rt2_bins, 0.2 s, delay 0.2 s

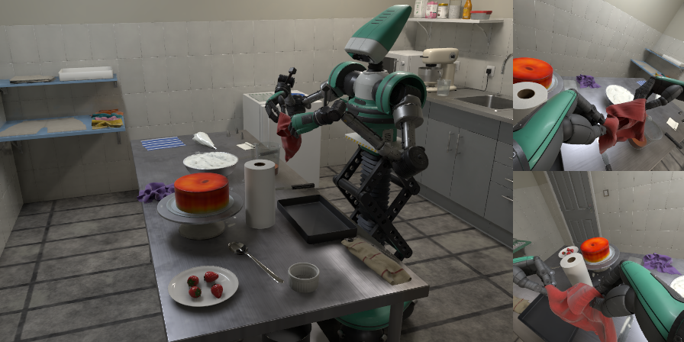R 449 -3 1174, -6 73 -68, 99 10 2, 0, tips 15 38 125, 21 50 125, 4 48 126, -13 47 122, -28 49 109. L 437 126 1161, -16 -81 -56, -98 19 1, 0, tips 14 -41 125, 22 -50 125, 3 -49 126, -13 -47 121, -27 -49 109. Base. Camera 1141 1676 1594, -31 -89 -34, -94 33 -1

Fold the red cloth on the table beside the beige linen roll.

0 128 128 120 147 131 127 255 128 128 128 128 128 128 128 128 128 128 128 128 128 128 128 129 126 138 149 124 129 254 128 128 128 128 128 128 128 128 128 128 128 128 128 128 128 128 128 128
